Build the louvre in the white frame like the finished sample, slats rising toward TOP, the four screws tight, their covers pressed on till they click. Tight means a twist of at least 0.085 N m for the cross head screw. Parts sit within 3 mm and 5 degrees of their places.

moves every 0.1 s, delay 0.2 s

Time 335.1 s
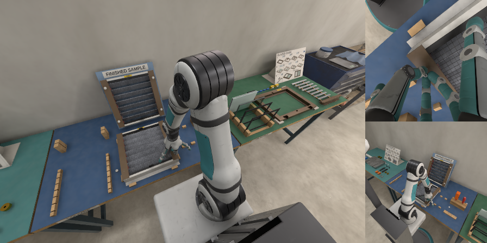C550 R485688356501600500460500592005t500491647i601467639m507508647r493509647l406469643e510535315

R502502499
hold
Rm498499499r503493495
hold
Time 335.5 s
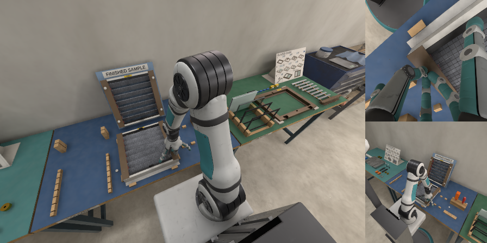C550 R486689356501600500460501592005t500491647i601467639m507508647r493509647l406469643e509536316

hold
R501502500
R500503500
R501502499
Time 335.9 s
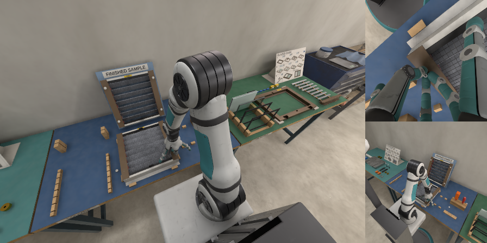C550 R486689356501600500460500592005t500491647i601467639m506508647r493509646l406469643e509536316

R501500499
hold
hold
Rt500503498r502497498
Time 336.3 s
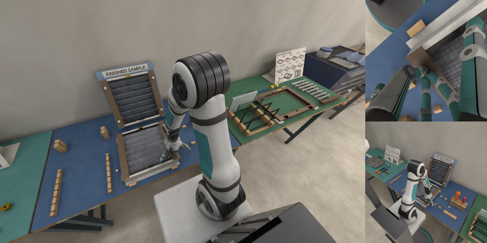C550 R486690356501600500460500592005t500491647i601467639m506509647r493509646l406469643e509536317

Rt500499500i501500500m500500501r500499500
Rm500501500r500501500
Rt500499500m501501500r499501500
Rm501501499
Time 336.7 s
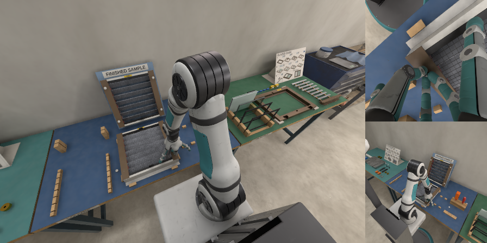C550 R485690356501600500460500592006t500490647i601467639m506509647r493510646l406469643e509536317

Rt500499500i499500501m501502500
Rt500495500i501500500m503504500r497503500l499500499
Rt500492500i506498496m504506500r495506500l490497494
Ri507498495r496506500l488496492
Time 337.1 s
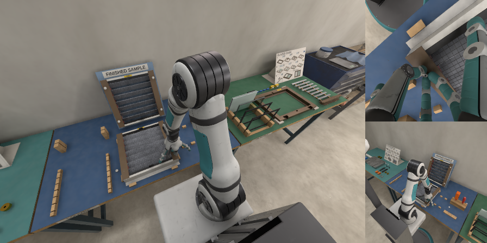C550 R485690356501600500460500592009t500489647i602467639m507510647r492511646l406469643e509536317

Ri508497493r498504501l488496492
Rr500501500l490497492
Rr501499500l492498494
Ri504499497l494498495
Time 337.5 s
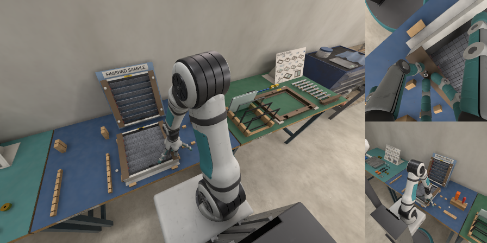C550 R485690356501600500460500592022t500481647i607465634m511515647r488516646l396466636e509536317

hold
Ri504499496
R502499500i503499497l499500499
R502498500
